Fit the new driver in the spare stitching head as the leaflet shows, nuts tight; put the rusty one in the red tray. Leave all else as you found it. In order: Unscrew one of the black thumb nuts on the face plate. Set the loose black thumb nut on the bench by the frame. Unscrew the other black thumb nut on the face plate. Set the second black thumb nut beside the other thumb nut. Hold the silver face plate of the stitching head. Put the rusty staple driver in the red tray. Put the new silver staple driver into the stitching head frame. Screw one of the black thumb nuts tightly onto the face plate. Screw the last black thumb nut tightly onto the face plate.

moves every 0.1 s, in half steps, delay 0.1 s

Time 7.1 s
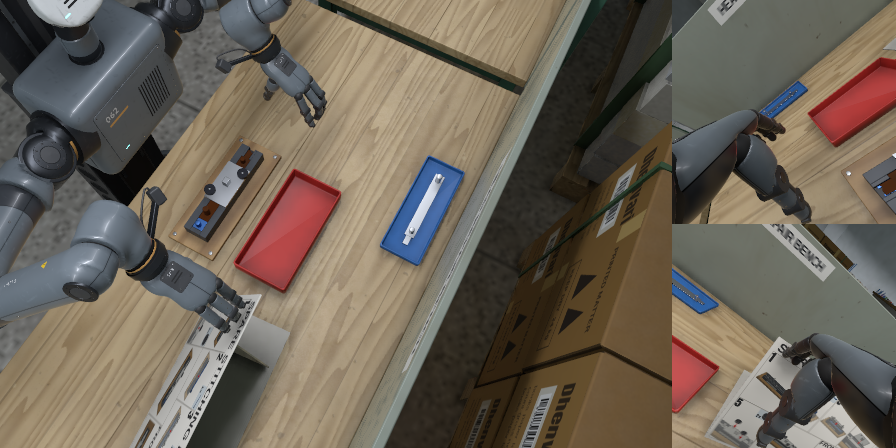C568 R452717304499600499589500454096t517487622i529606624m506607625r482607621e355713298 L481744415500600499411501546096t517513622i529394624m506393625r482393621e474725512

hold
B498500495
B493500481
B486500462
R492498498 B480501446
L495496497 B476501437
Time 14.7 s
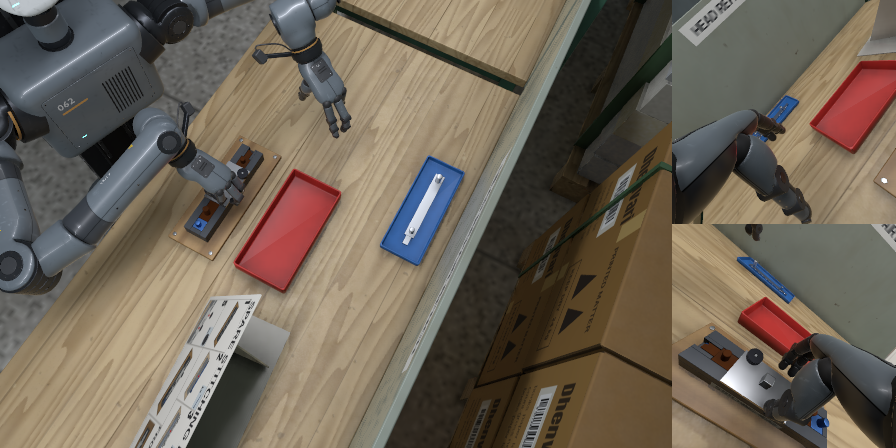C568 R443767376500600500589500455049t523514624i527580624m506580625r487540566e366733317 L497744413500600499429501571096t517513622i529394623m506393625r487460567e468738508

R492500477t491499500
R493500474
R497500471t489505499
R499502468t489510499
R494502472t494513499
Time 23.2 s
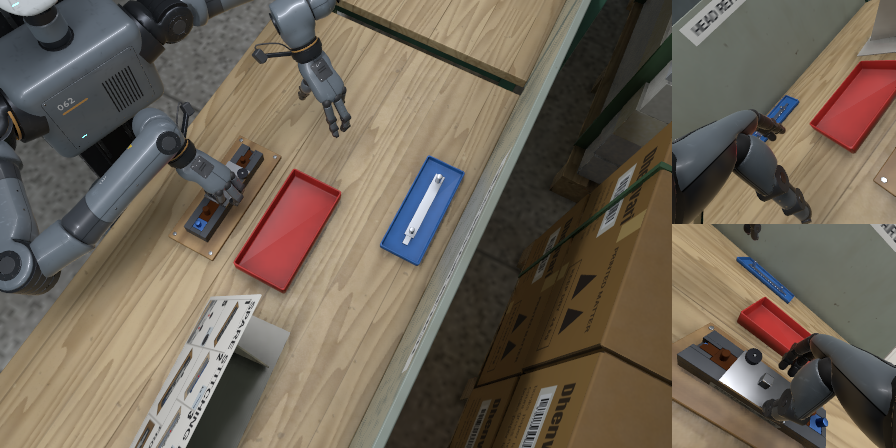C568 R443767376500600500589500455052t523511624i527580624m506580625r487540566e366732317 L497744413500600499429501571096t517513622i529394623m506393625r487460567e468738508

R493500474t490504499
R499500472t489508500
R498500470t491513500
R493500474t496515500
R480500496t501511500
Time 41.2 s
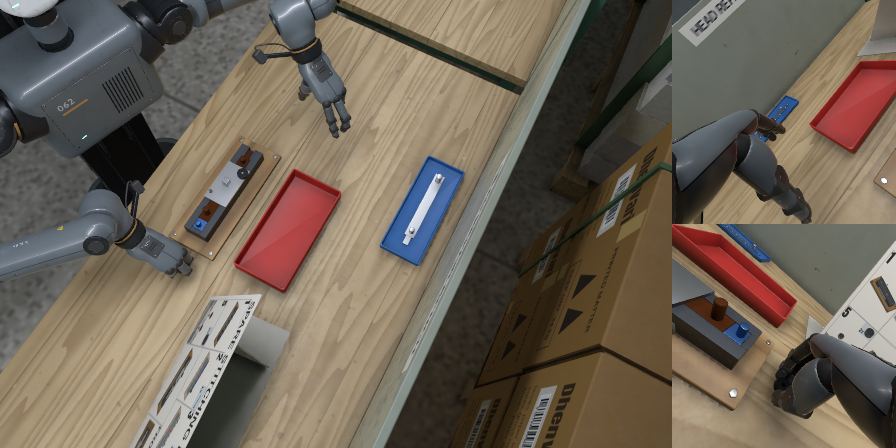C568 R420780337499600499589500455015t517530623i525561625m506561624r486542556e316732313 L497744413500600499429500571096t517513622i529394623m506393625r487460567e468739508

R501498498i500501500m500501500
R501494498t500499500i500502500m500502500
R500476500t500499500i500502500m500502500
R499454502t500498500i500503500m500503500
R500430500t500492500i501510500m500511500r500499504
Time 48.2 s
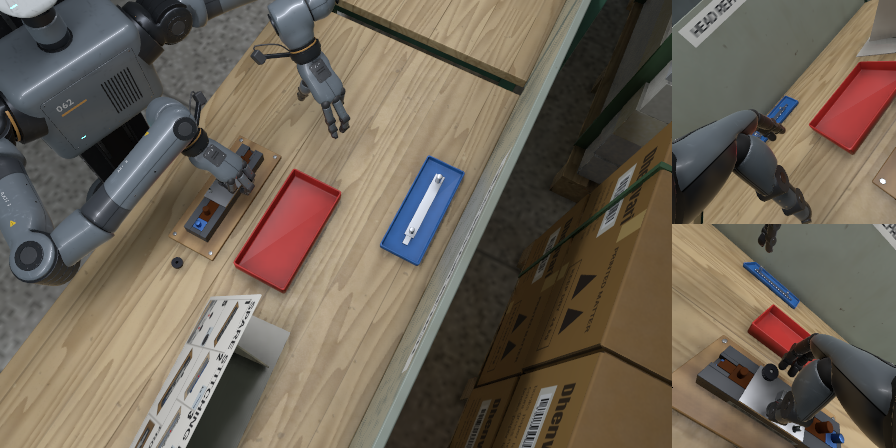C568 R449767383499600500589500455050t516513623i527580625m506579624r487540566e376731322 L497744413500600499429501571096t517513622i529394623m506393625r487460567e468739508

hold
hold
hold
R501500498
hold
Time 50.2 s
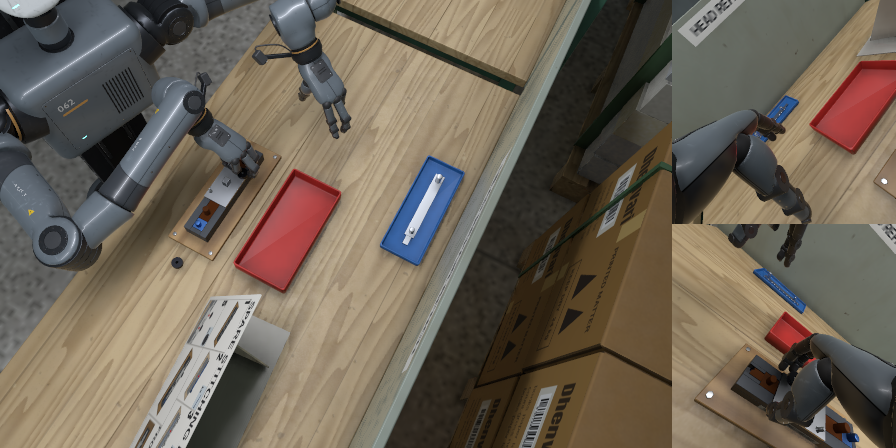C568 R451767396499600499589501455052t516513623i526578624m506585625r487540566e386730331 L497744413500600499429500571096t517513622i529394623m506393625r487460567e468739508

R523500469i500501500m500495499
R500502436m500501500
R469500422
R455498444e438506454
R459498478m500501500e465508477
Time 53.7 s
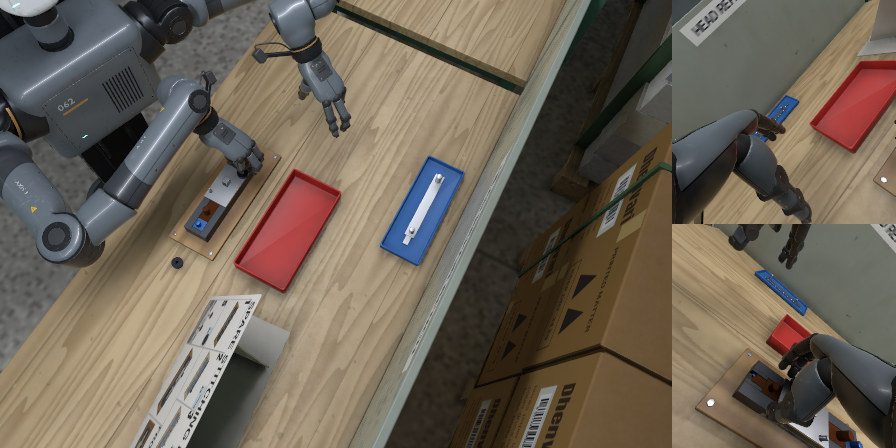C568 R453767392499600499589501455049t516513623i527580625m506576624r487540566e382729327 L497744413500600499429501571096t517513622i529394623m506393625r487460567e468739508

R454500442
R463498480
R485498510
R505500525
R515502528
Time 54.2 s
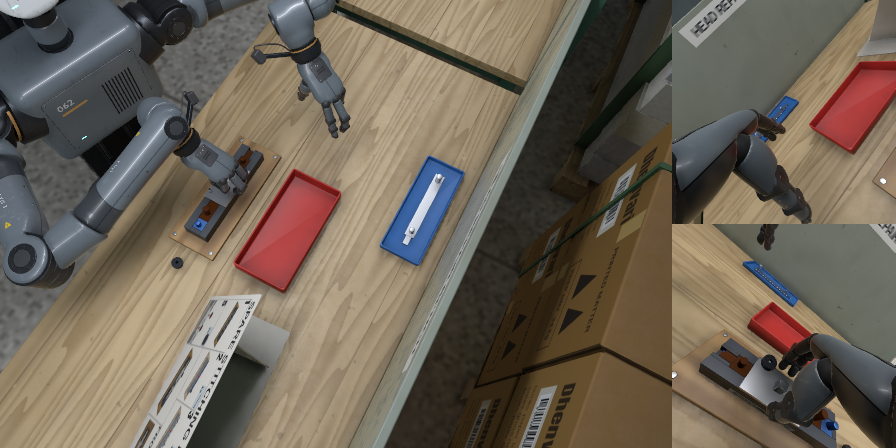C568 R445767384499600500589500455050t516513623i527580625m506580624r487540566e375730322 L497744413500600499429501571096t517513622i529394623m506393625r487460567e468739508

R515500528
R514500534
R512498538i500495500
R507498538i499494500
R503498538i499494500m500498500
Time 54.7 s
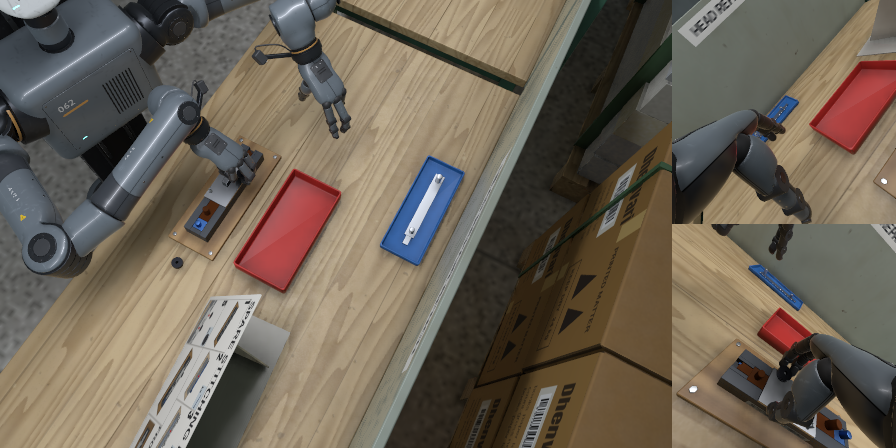C568 R449767390499600499589501454053t516513623i527583625m506582624r487540566e381729326 L497744413500600499429500571096t517513622i529394623m506393625r487460567e469739508

R504498539i500498500m500493500
R508500532i500501500m500489499
R519500503m500489499
R524500467m500495499e488506489
R499500434m500501500e456514463
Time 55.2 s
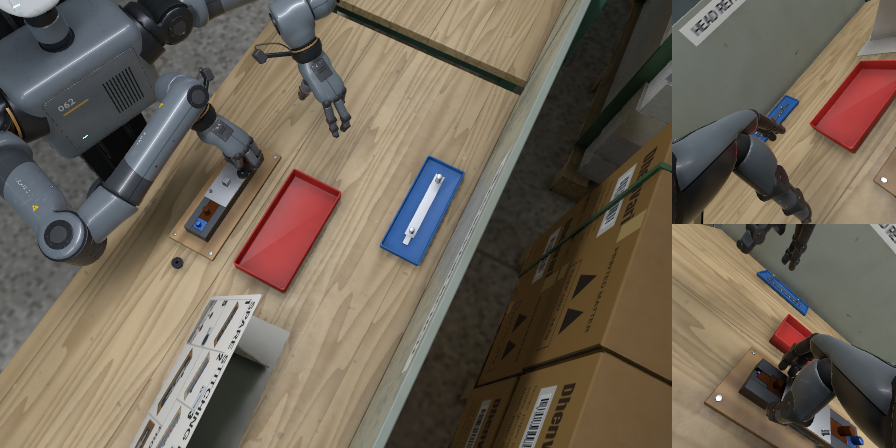C568 R453767396499600499589501455049t516513623i527580625m506577624r487540566e386729330 L497744413500600499429501571096t517513622i529394623m506393625r487460567e468739508

R469500418m500503500
R456498443
R462498478
R483500507
R504500522
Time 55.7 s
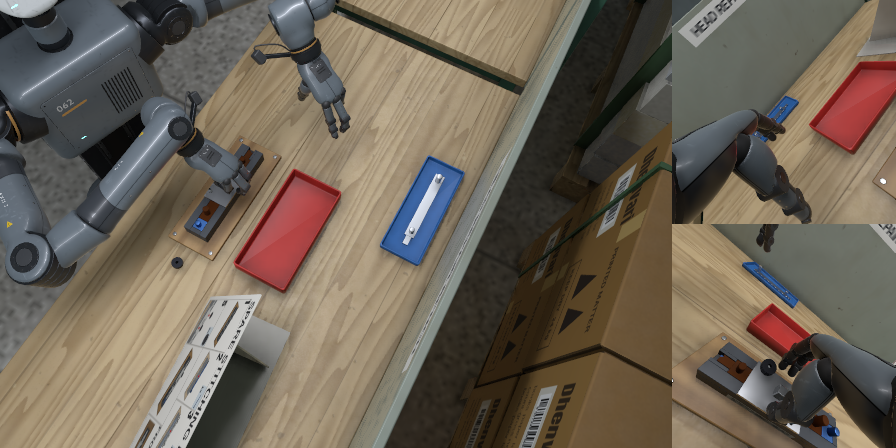C568 R446767382500600500589500455050t516513623i527580625m506580624r487540566e374730321 L497744412500600499429501571096t517513622i529394623m506393625r487460567e468739508

R512500529
R512500529
R510500532
R509500534i500496500
R505500537i499494500
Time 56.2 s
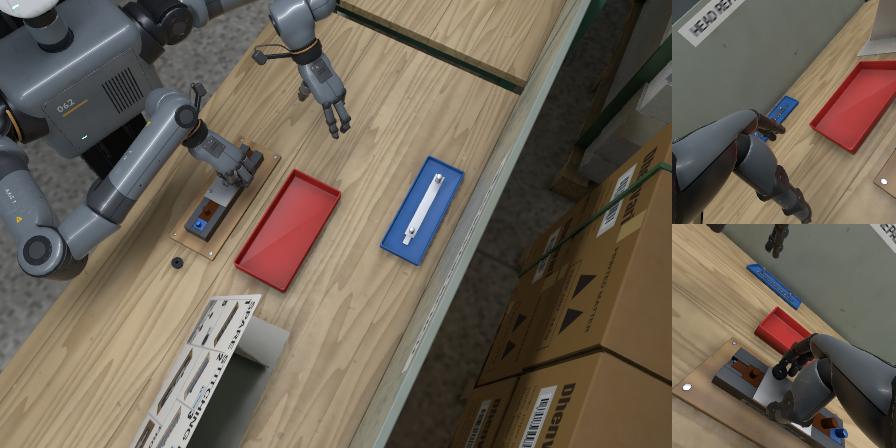C568 R449767389499600499589501454053t516513623i527584625m506581624r487540566e381729326 L497744412500600499429500571096t517513622i529394623m506393625r487460567e468739508

R503500538i499494500m500498500
R502502539m500493500
R506502532i500501500m500489499
R518500505m500488499e509506509
R523500469m500491499e488510489
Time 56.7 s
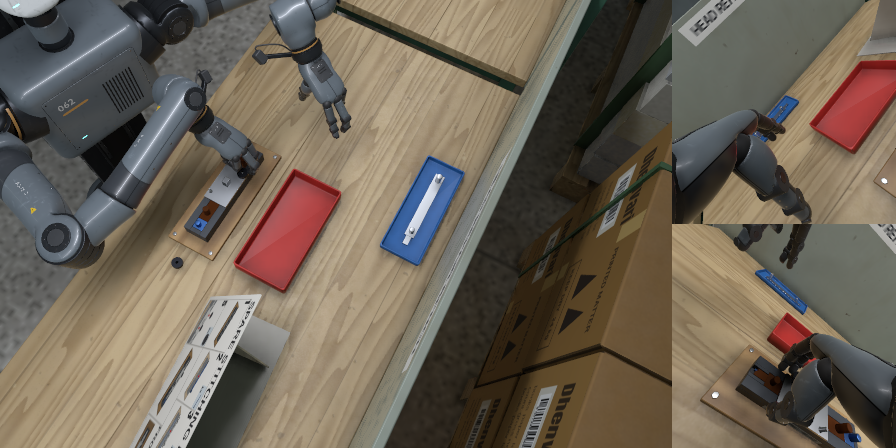C568 R451767397499600499589501455050t516513623i526579625m506581625r487540566e386729331 L497744413500600499429500571096t517513622i529394623m506393625r487460567e468739508

R502500433m500499500
R474498416m500503500
R473498445
R488498480
hold
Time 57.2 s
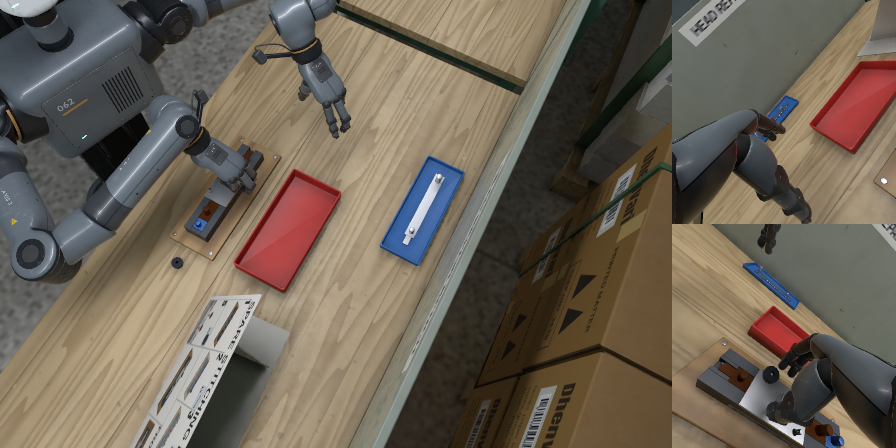C568 R449767382499600500589500455050t516513623i527580625m506579624r487540566e375730322 L497744412500600499429501571096t517513622i529394623m506393625r487460567e468739508

hold
hold
hold
R485500499
R472500501 L500500500
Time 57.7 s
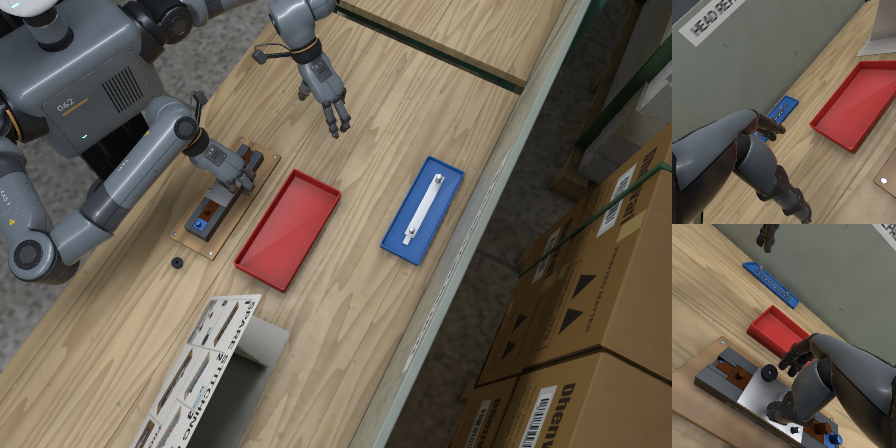C568 R449767382499600500589501455050t516513623i527580625m506580624r487540566e375730322 L497744413500600499429500571096t517513622i529394623m506393625r487460567e468739508

R481500510
R499500520
R510500528
R514500530
R512498533 L501500503
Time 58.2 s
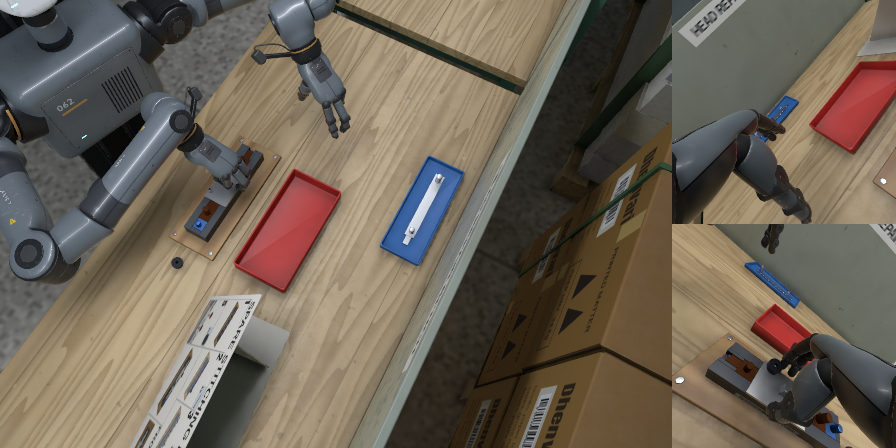C568 R447767386499600499589500454052t516513623i527584625m506580624r487540566e378729324 L497744412500600499429500571096t517513622i529394623m506393625r487460567e468738508

R508498536i500495500e527506521
R506500535i499493500
R504500536i499493500m500497500
R504498539m500493500
R507498533i500501500m500489499
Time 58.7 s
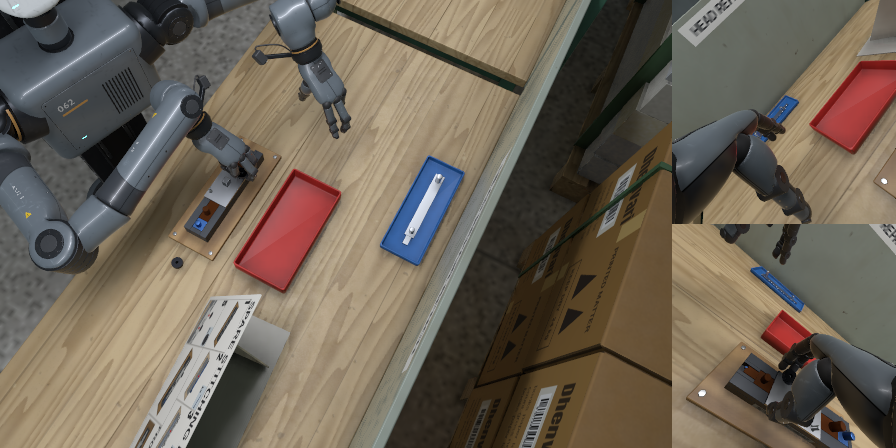C568 R450767394499600499589500454054t516513623i526578625m506588625r487540566e385729330 L497744412500600499429500571096t517513622i529394623m506393625r487460567e468739508

R518500505m500488499
R523502469m500494499
R502500433i500501500m500501500 L500500496
R471498414m500503500e427510441 L499500497
R458498439
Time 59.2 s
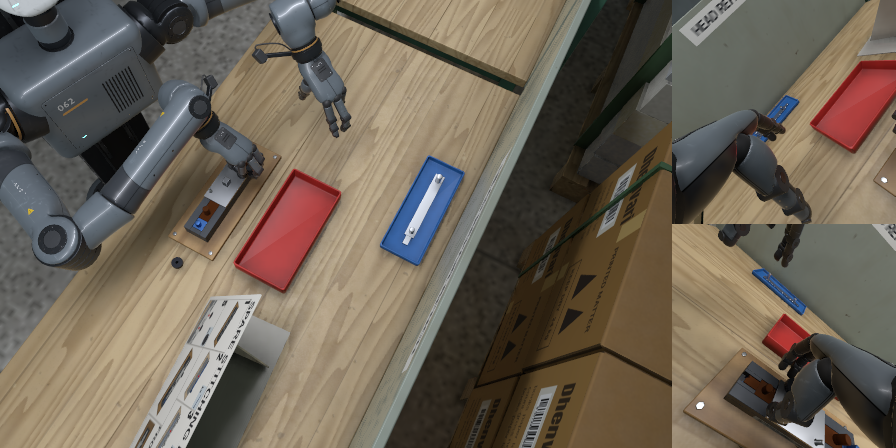C568 R452766388499600499589501455049t516513623i527580625m506578624r487540566e378730324 L497744413500600499429500571096t517513622i529394623m506393625r487460567e468739508

R464500479m500502500
R484500509
R502500522
R511500526
R513502527
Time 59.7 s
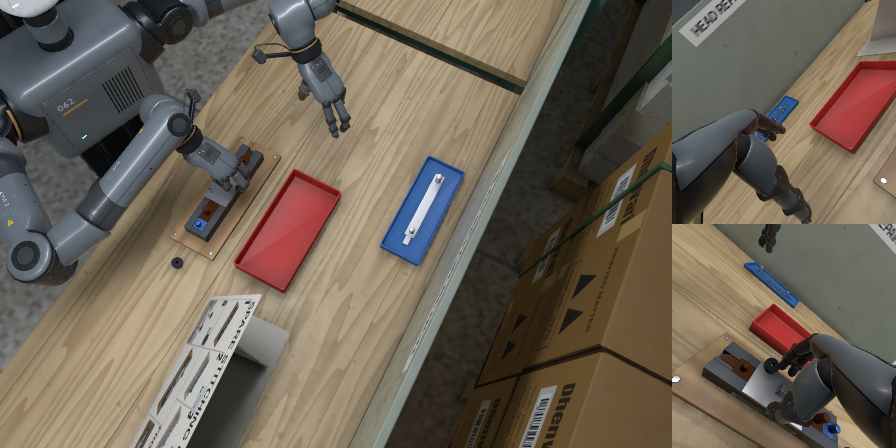C568 R447766385499600499589500455050t516513623i527580625m506580624r487540566e377730323 L497744413500600499429500571096t517513622i529394623m506393625r487460567e468739508

R511500531
R509500534
R505500537i500495499
R502500535
R504500536i500497500m500494500
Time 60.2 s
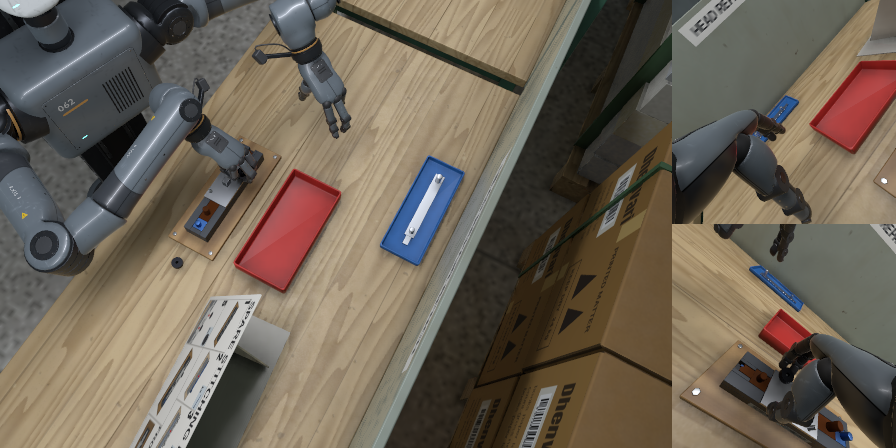C568 R450767392499600499589500454054t516513623i527580624m506587625r487540566e383729328 L497744412500600499429500571096t517513622i529394623m506393625r487460567e468739508

R509502534i500500501m500490499
R519502508m500489499e508508506
R522500471i500501500m500491499
R499498434m500499500
R467498417m500502500
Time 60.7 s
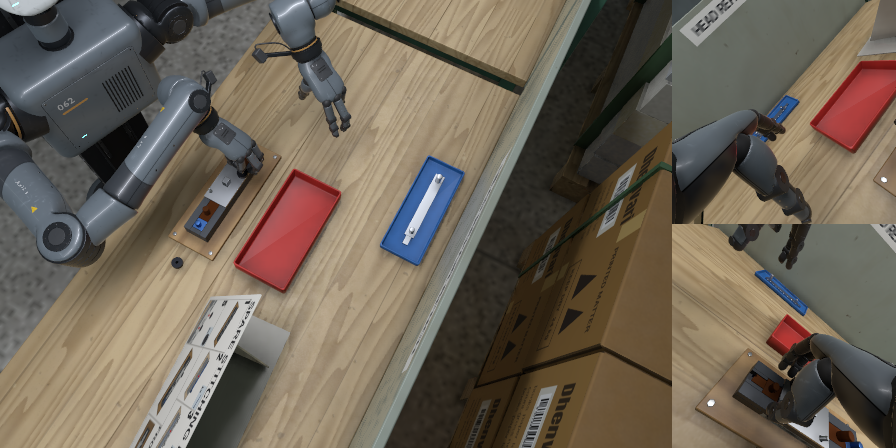C568 R454767392499600499589501455048t516513623i527579625m506577624r487540566e382729327 L497744413500600499429501571096t517513622i529394623m506393625r487460567e468739508

R454498442m500503500
R461500479
R484502509e498508499
R504502522
R513500527
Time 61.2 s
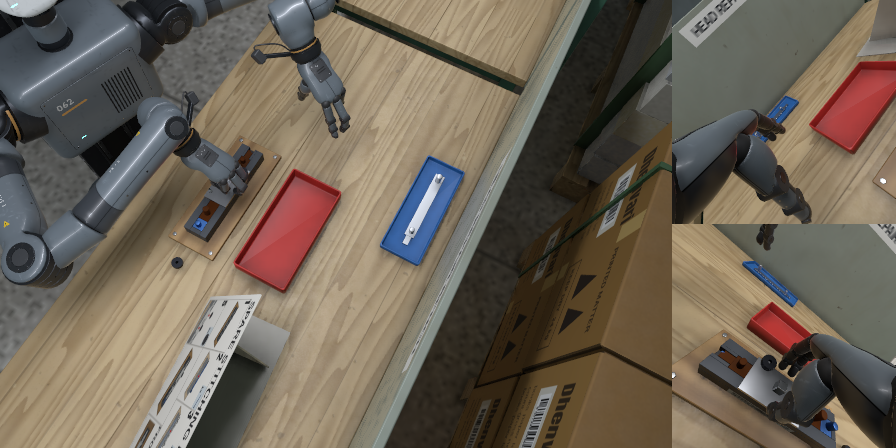C568 R445767383500600500589500455050t516513623i527580625m506579624r487540566e374730321 L497744413500600499429501571096t517513622i529394623m506393625r487460567e468739508

R514498530
R512500533
R511500535
R506500535i499494500
R502498535i499494500m500498500
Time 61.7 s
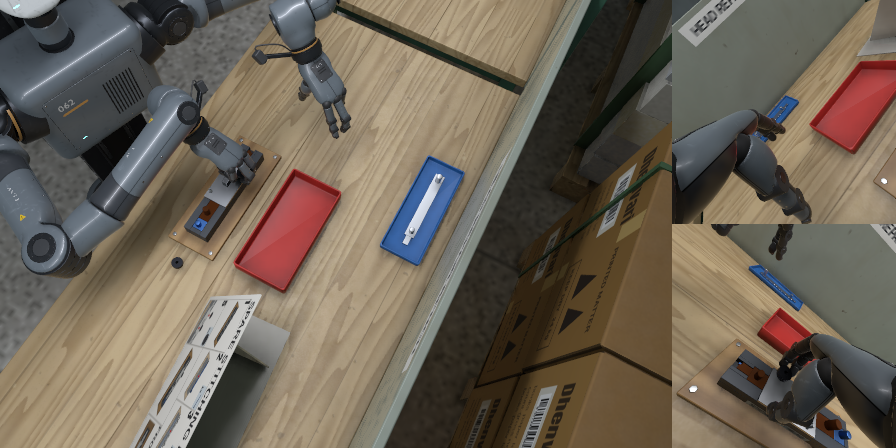C568 R450767391499600499589501454053t516513623i527582625m506584625r487540566e382729327 L497744413500600499429500571096t517513622i529394623m506393625r487460567e468739508

R504498536i500499500m500493500
R508500532m500489499
R518500500m500490499
R524498467i500501500e488508489
R499498434m500501500
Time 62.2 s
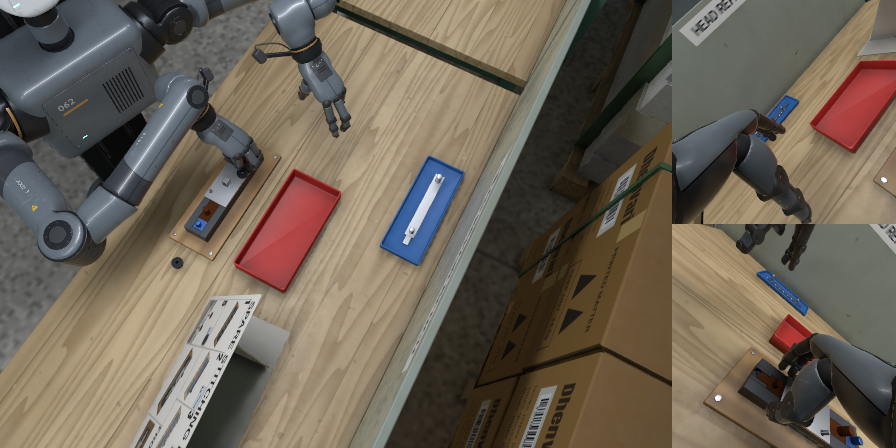C568 R453766395499600499589501455049t516513623i527579625m506578624r487540566e385729330 L497744413500600499429501571096t517513622i529394623m506393625r487460567e468739508

R466498419m500503500
R455498444
R461498479
R484500509
R503502524
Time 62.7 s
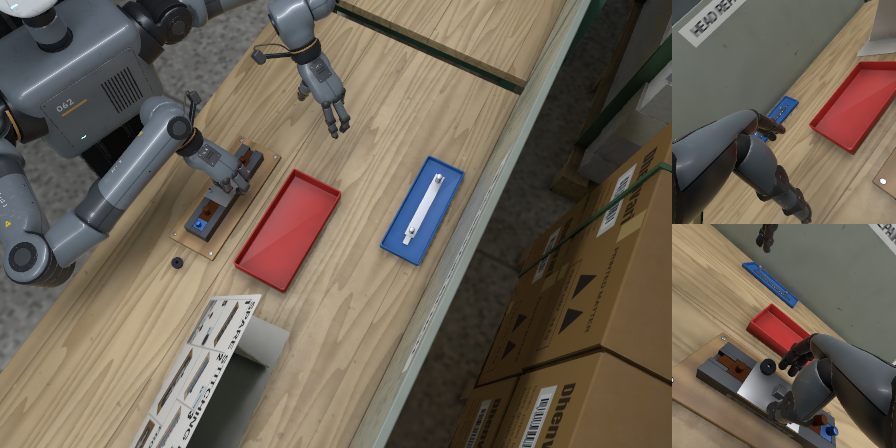C568 R445766382500600500589500455050t516513623i527580625m506580624r487540566e374729321 L497744412500600499429501571096t517513622i529394623m506393625r487460567e468739508

R514504530
R515502528
R511500531
R509500534i499495500e527506521
R506502535i499493500
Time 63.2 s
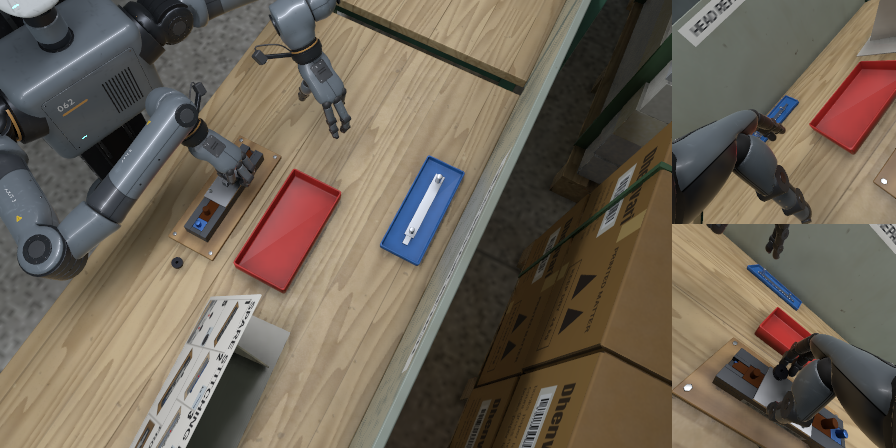C568 R449766389499600499589500454053t516513623i527584625m506581624r487540566e381729326 L497744413500600499429500571096t517513622i529394623m506393625r487460567e468739508

R502500535
R502500535i500499500m500492500
R506500528i500501500m500490499
R518500500m500490499
R527500474i500501500m500494499
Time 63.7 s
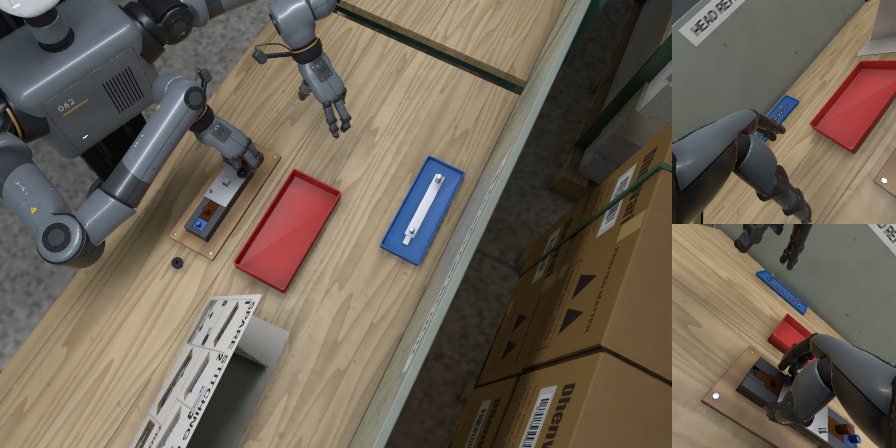C568 R451766397499600499589501455050t516513623i526579625m506580624r487540566e386729331 L497744413500600499429501571096t517513622i529394623m506393625r487460567e468739508

R520500463i500501500m500500501
R504500462m500503500
R496498469m500503500
R496500478m500502500
R498500487
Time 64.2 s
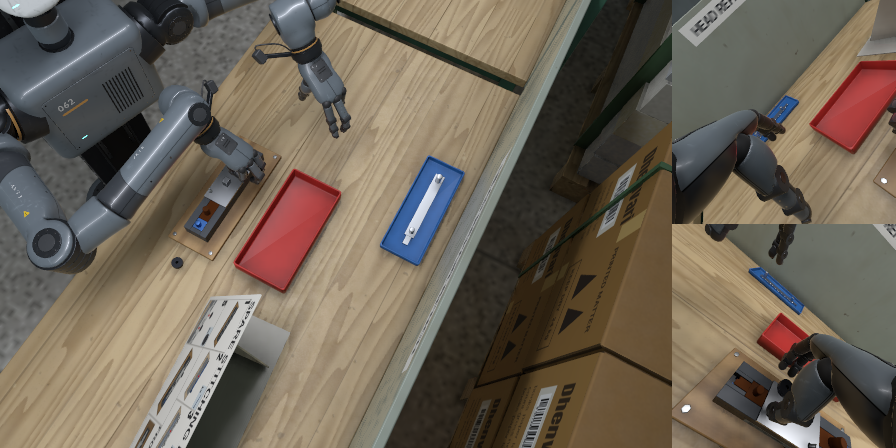C568 R454766388499600500589501455050t516513623i527580625m506579624r487540566e381729326 L497744413500600499429501571096t517513622i529394623m506393625r487460567e468739508

hold
hold
hold
R501500503
hold
R500500500
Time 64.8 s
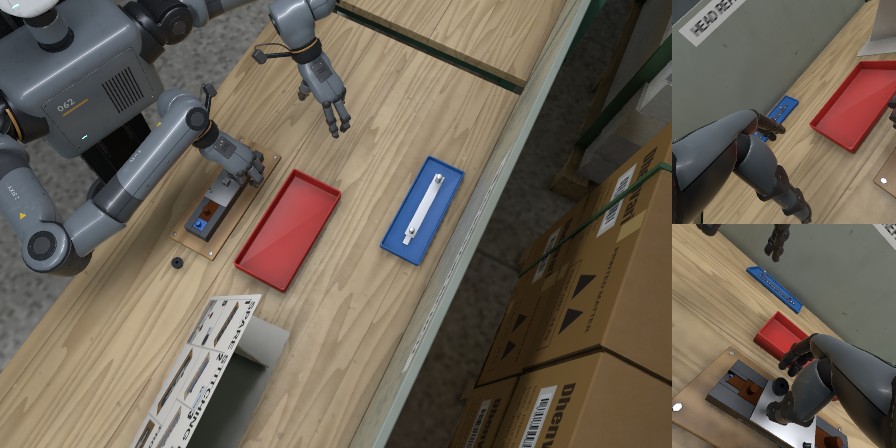C568 R454766387499600500589501455050t516513623i527580625m506580624r487540566e381729326 L497744413500600499429500571096t517513622i529394623m506393625r487460567e468739508

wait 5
R502500501
hold
hold
hold
R497502501t500505500i500495500m500495500
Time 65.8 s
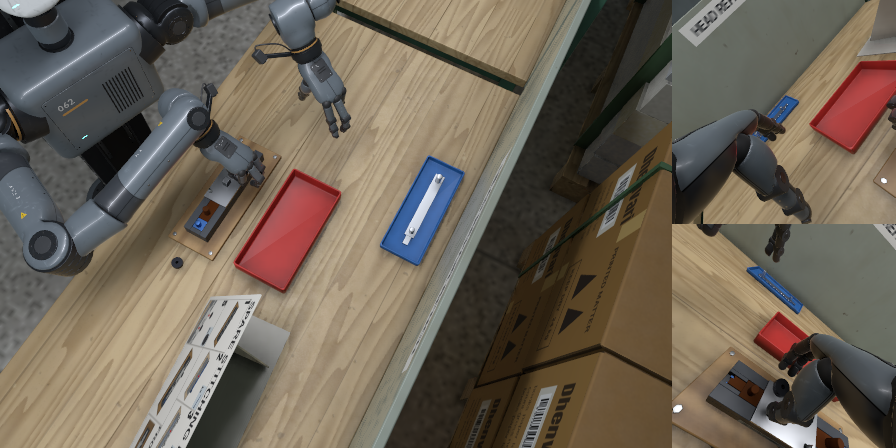C568 R454766387499600499589501455050t516513623i527580625m506580624r487540566e381729326 L497744413500600499429500571096t517513622i529394623m506393625r487460567e468739508

hold
R497502501t500505500i500495500m500495500
Rt500504500i500495500m500495500
Rt500504500i500495500m500495500
hold
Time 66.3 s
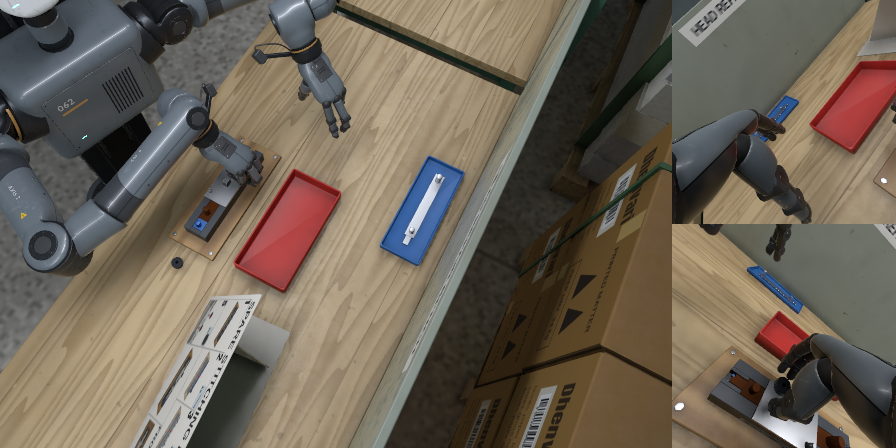C568 R454767388499600499589501455035t517520623i526572625m506572625r487540566e381729326 L497744413500600499429500571096t517513622i529394623m506393625r487460567e468739508

Rt501500500i500499500m500500501
Rt501504499i500497499m500498499
Rt500504500i500495500m500495500
Rt500509500i499490500m500489500
Rt499510500i499490500m500489500
Rt500510501i500495500m500494500
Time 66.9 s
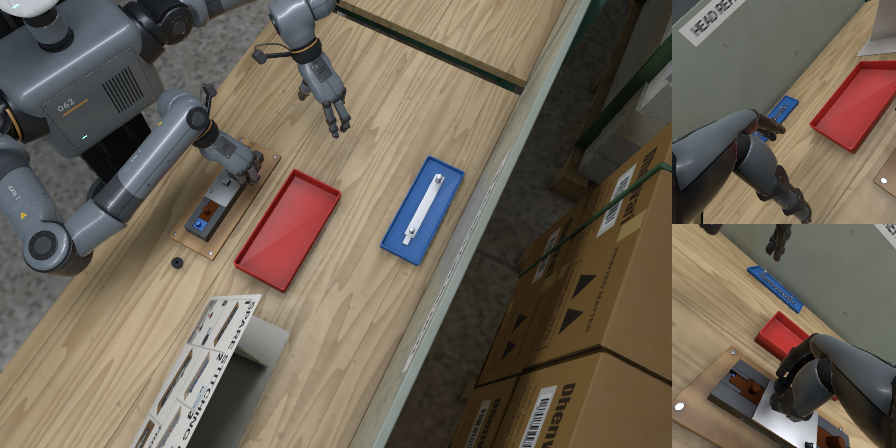C568 R454767388499600499589501455018t517528623i525563625m506562625r487540566e381729326 L497744413500600499429500571096t517513622i529394623m506393625r487460567e468739508

Rt500501499i500498499m500498499
Rt501509497i500494498m500495497r500500498
Rt502517493i499490496m500491495r500500497
Rt502519493i499489496m500490495r500500497
Rt502520494i499488497m500490496r500500497
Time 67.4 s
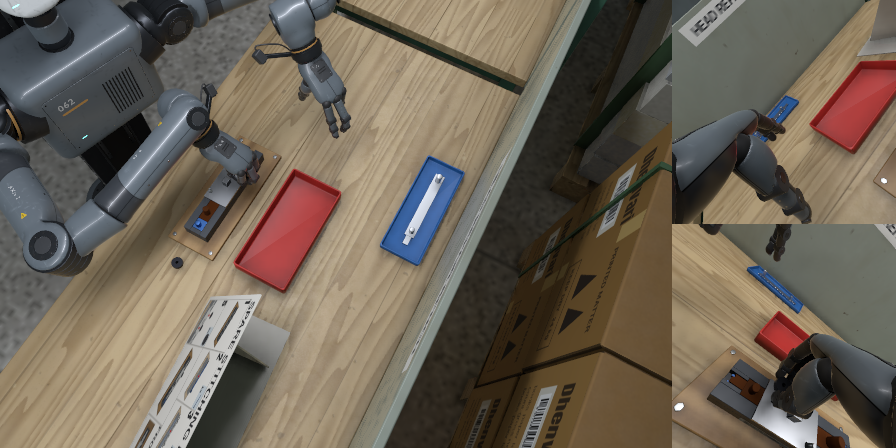C568 R454767388499600499589501455016t517529623i525562624m506561624r487540564e381729326 L497744413500600499429500571096t517513622i529394623m506393625r487460567e468739508

R500498500500498500500r500500497
R500498500500484500500i499488496r500500497e489510492
R498498499500470500500t502519494r500500497
R498498499501466498500
R498494499501470498500i499489496r500501498
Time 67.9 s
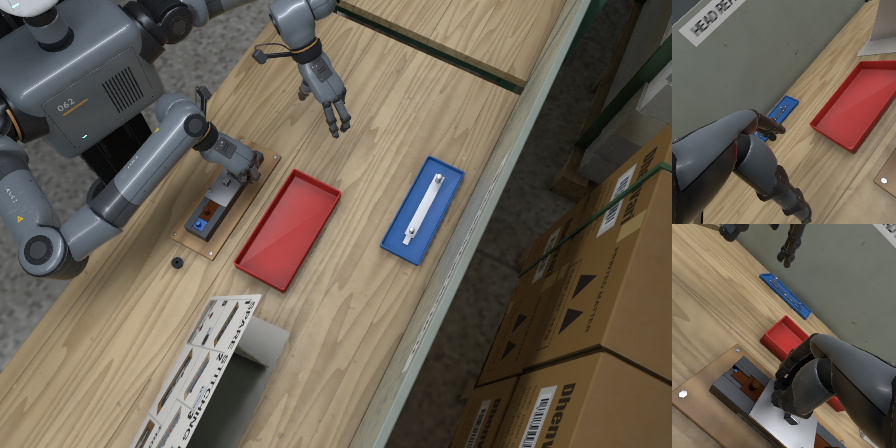C568 R454767388499600499596500471015t517529623i525561625m506561624r487540559e378731324 L497744413500600499429500571096t517513622i529394623m506393625r487460567e468739508

R498490499500480500500
R497484501500490500500
R496472495r500501499
R489464483500502500500
R471474453500506500500
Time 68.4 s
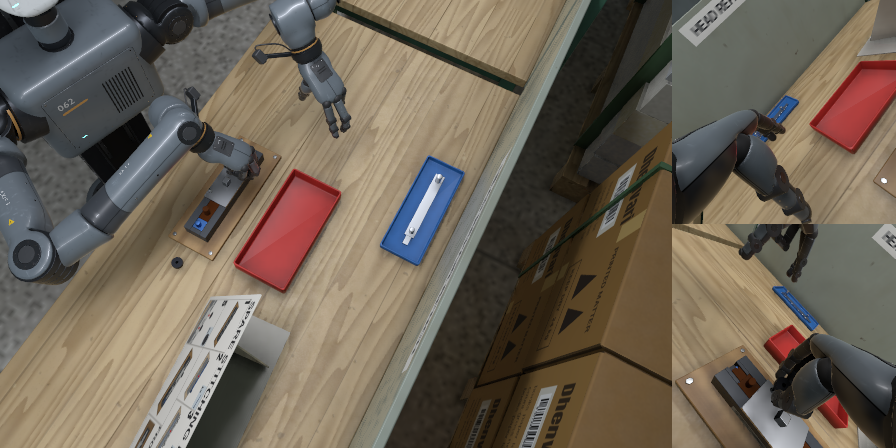C568 R453761386500600499598500480015t517529623i525561625m506561624r487542557e375728321 L497744413500600499429500571096t517513622i529394623m506393625r487460567e468739508

R452490425502510501500r500501499e424502460
R441498410502512501500e404510456
R439502406499510502500e399506465
R440502405499512502500e390504469
R441500406499512502500
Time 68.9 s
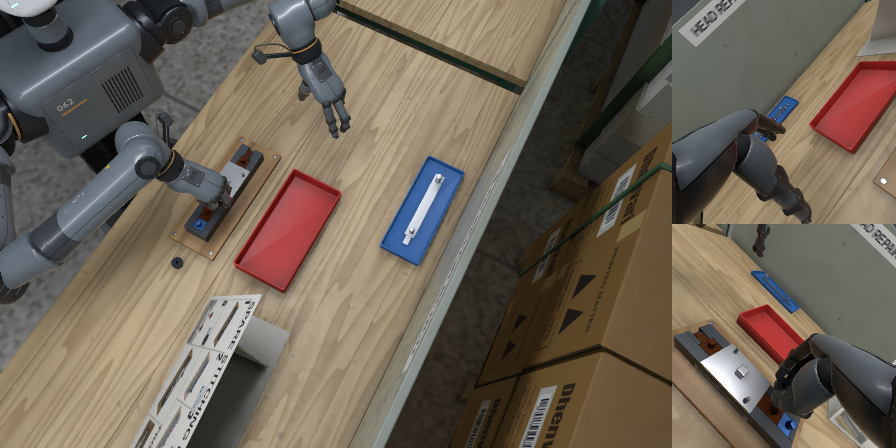C568 R438760363500600500596500471015t517529623i525561625m506561624r486543556e349729312 L497744413500600499429501571096t517513622i529394623m506393625r487460567e468739508

R441500406499512502500 L500500500
R443500407500512500500
R440500407500510500500
R440500409499512502500
R440500409499512502500
